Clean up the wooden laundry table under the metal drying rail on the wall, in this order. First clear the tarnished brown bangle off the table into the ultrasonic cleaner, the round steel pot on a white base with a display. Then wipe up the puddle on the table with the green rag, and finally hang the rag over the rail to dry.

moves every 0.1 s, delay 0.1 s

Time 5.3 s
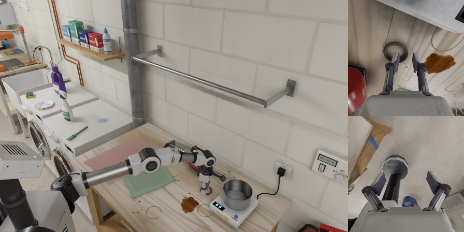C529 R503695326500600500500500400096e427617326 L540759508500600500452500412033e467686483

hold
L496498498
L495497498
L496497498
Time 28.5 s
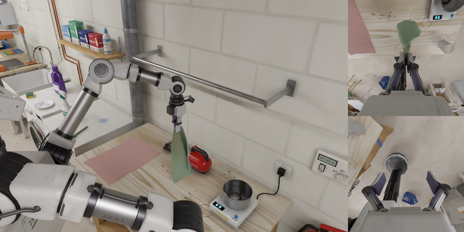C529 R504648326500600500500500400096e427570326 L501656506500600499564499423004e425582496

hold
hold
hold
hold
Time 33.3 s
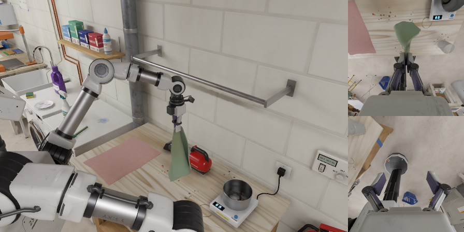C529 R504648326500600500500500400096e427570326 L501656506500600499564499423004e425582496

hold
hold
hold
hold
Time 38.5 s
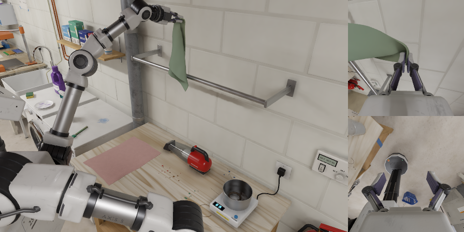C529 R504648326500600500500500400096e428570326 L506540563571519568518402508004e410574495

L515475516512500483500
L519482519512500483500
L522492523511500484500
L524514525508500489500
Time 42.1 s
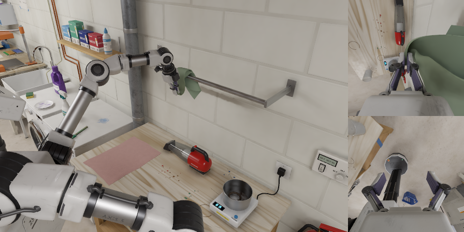C529 R504648326500600500500500400096e427570326 L501633558524594525568465565004e415590512

hold
hold
L498499498
hold
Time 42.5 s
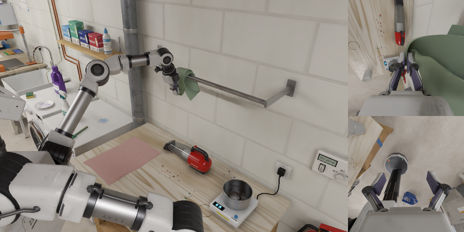C529 R503648326500600500500500400096e427570326 L501633558525594525568465565004e415590513

hold
hold
hold
hold
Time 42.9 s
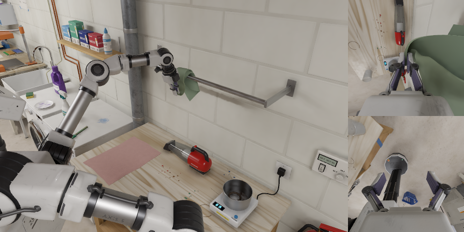C529 R504648326500600500500500400096e427570326 L501633558524594525568465565004e415590513

hold
hold
hold
hold
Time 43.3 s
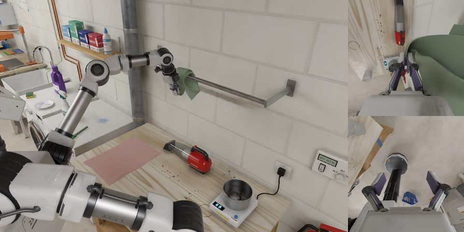C529 R504648326500600500500500400096e427570326 L501633558525594525568465565004e415590513

hold
hold
hold
hold
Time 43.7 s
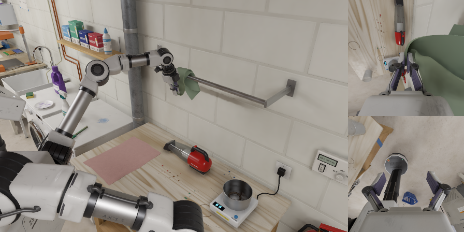C529 R504648326500600500500500400096e427570326 L501633558524594525568465565004e415590513

hold
hold
hold
L498504499
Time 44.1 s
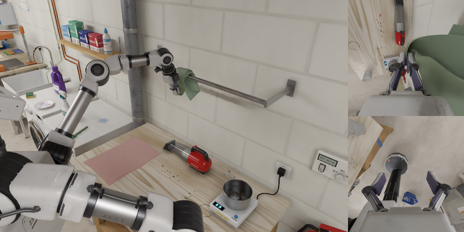C529 R504648326500600500500500400096e427570326 L501633558524594525568465565004e415590513

L498510498499500500500
L498513499
L498512499
L498508499
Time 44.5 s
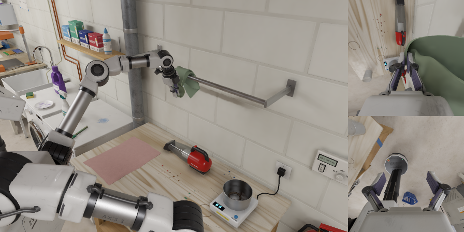C529 R504648326500600500500500400096e427570326 L501637558524594524568466565004e414591514

hold
hold
hold
hold
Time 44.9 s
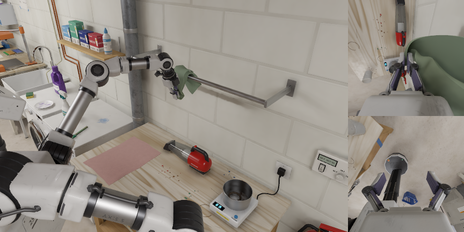C529 R504648326500600500500500400096e427570326 L501639558524594524568466565004e414592515

hold
hold
hold
hold
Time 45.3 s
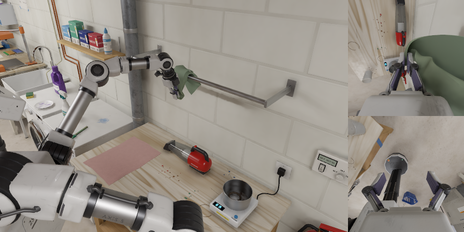C529 R504648326500600500500500400096e427570326 L501639558524594524568466565004e414592515

hold
hold
hold
hold
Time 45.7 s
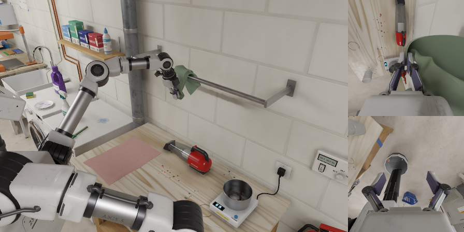C529 R504648326500600500500500400096e427570326 L501639558524594524568466565004e414592515

hold
hold
hold
L496496496
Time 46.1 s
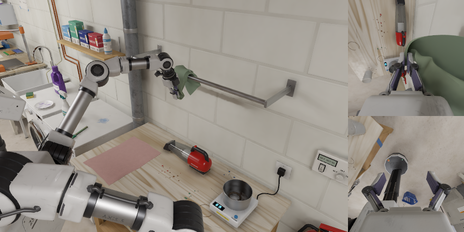C529 R504648326500600500500500400096e427570326 L501639558524594524568466565004e414592515

L493493493500501500500
L491490492
L491490493
L494494495
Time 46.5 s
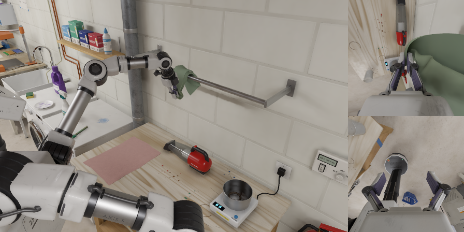C529 R504648326500600500500500400096e427570326 L499637556525594524568466565004e411590515

hold
L499499498
hold
hold
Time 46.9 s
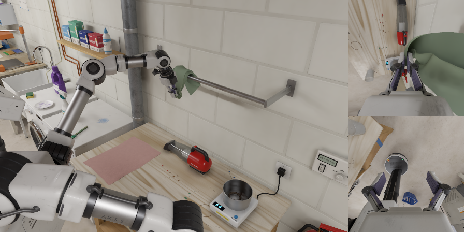C529 R504648326500600500500500400096e428570326 L498636556525594523568466565004e411590514

hold
hold
hold
hold
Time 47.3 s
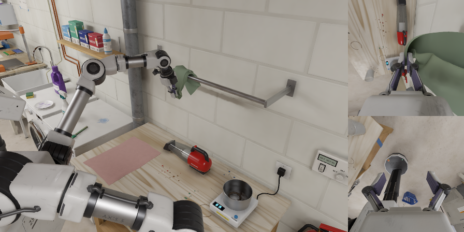C529 R503648326500600500500500400096e427570326 L498636556525594523568466565004e410590515

L499499499500500500510
hold
hold
hold
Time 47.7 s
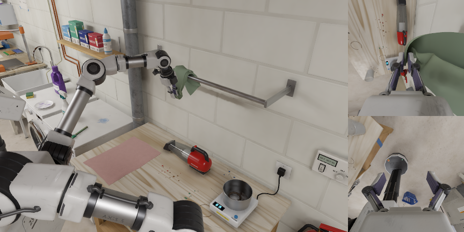C529 R504648326500600500500500400096e427570326 L498636556525594523568466565014e411590514

L497499497500500500514
L495500495
L493500494500500499519
L492500493
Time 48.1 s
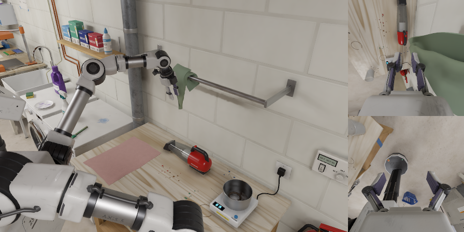C529 R504648326500600500500500400096e427570326 L497636555525594523568466565039e409589515

L491498491499500501511
L490496489497500504500
L488495486495500506508
L484497483494499507500
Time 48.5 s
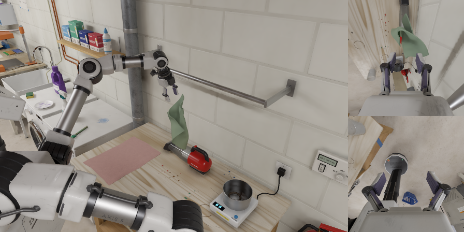C529 R503648326500600500500500400096e428570326 L494636552522595521569470566053e407588515

L480502479492499508508
L476508476491500509500
L473512473491500509507
L473514473491500509500
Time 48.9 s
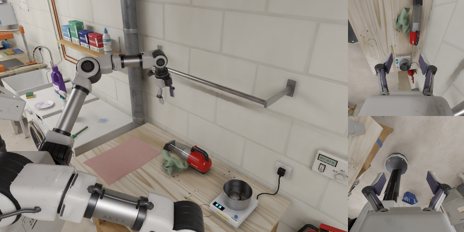C529 R504648326500600500500500400096e427570326 L487638543511599511571484568068e403588516

L476513476492500508504
L482510481494500507500
L488505487496500505500
L494502493
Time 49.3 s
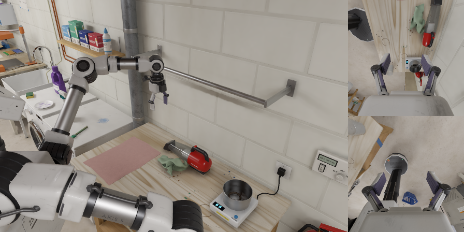C529 R503648326500600500500500400096e428570326 L479643535502600502572498569075e400589518

hold
hold
hold
hold
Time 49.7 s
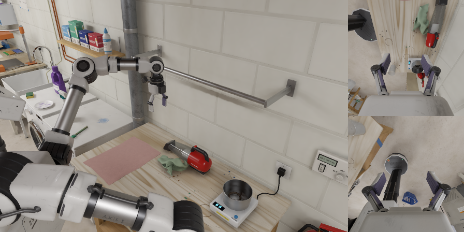C529 R504648326500600500500500400096e428570326 L478643534500600500572500569075e400589518

hold
R499503499e503506501 L498502498e504504499
R499509499e503512501 L498508498e504510499
R499516499e503518501 L498515499e504517499
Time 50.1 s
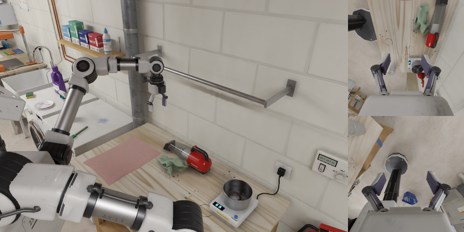C529 R504649326500600500500500400096e428572326 L478644534500600500572500569075e400591518

R498522499e503522501 L499521499e504521500
R498527499e504524501 L499527499e504524501
R499527499e504525500 L499527499e503524501
R499523498e503524500 L498522499e503523500
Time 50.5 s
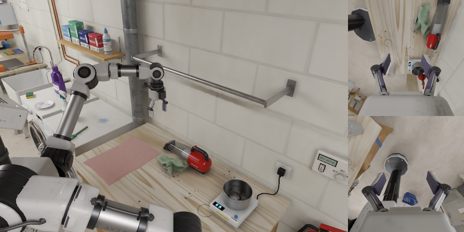C529 R503658326500600500500500400096e428581326 L478654534500600500572500569075e400600519

R498521498e503524500 L498520498e503522499
R498520498e502523501 L498519498e503522499
R498521499e503523501 L498520498e504522499
R499521499e503524501 L498520499e504522499
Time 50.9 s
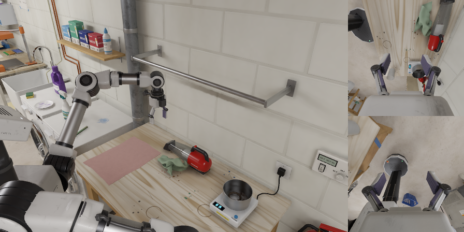C529 R503669326500600500500500400096e428589326 L478664534500600500572500569076e400609519

R499521499e503524501 L499521499e504522498
R499521499e503524501 L499521499e504522499
R498521499e503523501 L498520498e503521499
R498521499e503523501 L498520498e503522499
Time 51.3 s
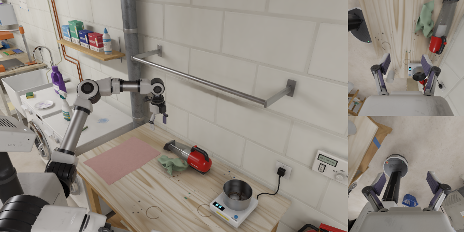C529 R504678326500600500500500400096e428598326 L478673534500600500572500569075e400618519

R498520499e503523500 L498519499e504522499
R499518498e502523500 L499517499e504521497
R499512498e501521500 L499512499e504517496
R499505499
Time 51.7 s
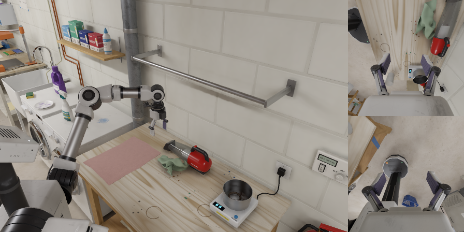C529 R503684326500600500500500400096e428607326 L478680534500600500572500569076e400626518

hold
hold
hold
hold
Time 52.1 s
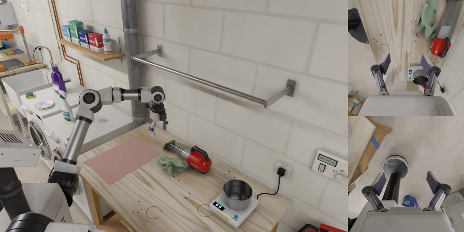C529 R503685326500600500500500400096e428608326 L478680534500600500572500569075e400626518

hold
L498507505500508500497
L497514511501515499496
L497518515501519499500
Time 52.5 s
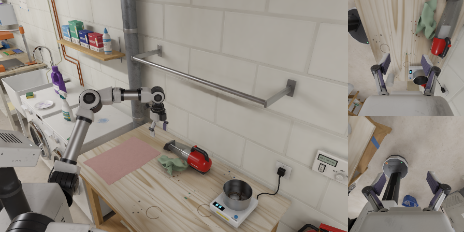C529 R504685326500600500500500400096e428608326 L478682536500600500577500564072e400629520

L497518515501520499500
L497518514501520499500
L497518514501520498496
L497517514501520498500
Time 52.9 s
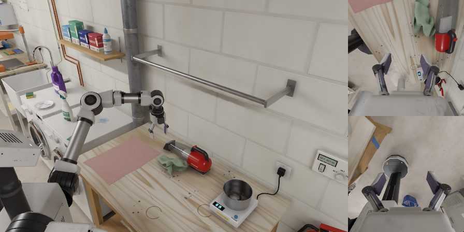C529 R504685326500600500500500400096e428608326 L477691543503600501593497537068e398635525

L497517514502519499500
L497517514502519499500
L497518514502519499496
L497518515501520499500
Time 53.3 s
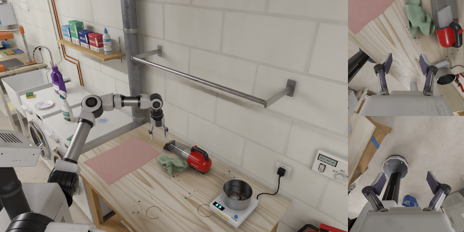C529 R503685326500600500500500400096e428608326 L477698549504600502599495514065e397641530

L497517515501520499500
L496517515501520499500
L497517514502519498496
L497517514502519498500
